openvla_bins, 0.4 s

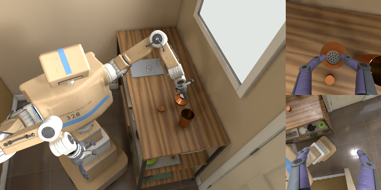R -233 288 967, 22 49 84, -9 87 -48, 126, tips 0 -74 146, 0 74 147. L 269 5 1461, 25 45 86, 40 76 -51, 33, tips 0 25 145, 0 -24 146. Base. Camera 2182, 7 -59 -81

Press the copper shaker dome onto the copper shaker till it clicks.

128 128 128 128 128 128 255 128 128 128 128 128 128 125 127 73 123 164 176 36 128 128 128 128 128 128 128 128 128
